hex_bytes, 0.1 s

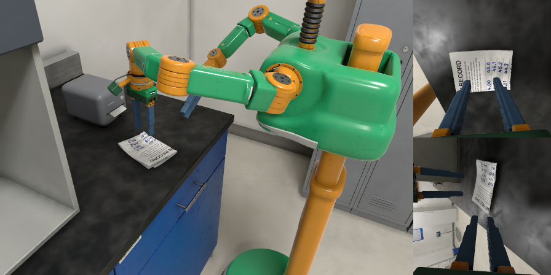R -45 522 891, -42 50 -75, 25 87 43, 15. L -157 522 795, 0 100 1, -78 -1 62, 40. Camera 610, 2 57 82, 100 -4 0

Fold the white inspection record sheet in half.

800800800800800800CF97AB813822800800800803
